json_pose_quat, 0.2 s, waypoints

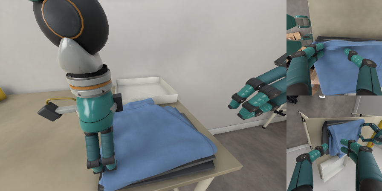R 327 -268 151, 16 57 -80, -12 82 56, 32, tips 0 -25 146, 12 24 147, -12 24 146. L 360 30 67, 0 0 -100, 100 1 0, 52, tips 0 35 146, 12 -34 147, -12 -34 147. Base. Head -11 29. Camera 197 -18 284, 86 -18 -48, -20 -98 0
{"right": {"position": [0.327, -0.268, 0.151], "rotation": [0.097, -0.033, 0.949, 0.297], "gripper": 0.032, "thumb": [0.000, -0.025, 0.146], "index": [0.012, 0.024, 0.147], "middle": [-0.012, 0.024, 0.146]}, "left": {"position": [0.360, 0.030, 0.067], "rotation": [0.001, 0.705, 0.709, 0.000], "gripper": 0.052, "thumb": [0.000, 0.035, 0.146], "index": [0.012, -0.034, 0.147], "middle": [-0.012, -0.034, 0.147]}, "base": [0.000, 0.000, 0.000], "head": [-0.201, 0.499]}

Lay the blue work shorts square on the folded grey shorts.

{"right": {"gripper": 0.031, "index": [0.012, 0.023, 0.147]}, "left": {"position": [0.361, 0.031, 0.062], "middle": [-0.012, -0.035, 0.147]}, "head": [-0.200, 0.501]}
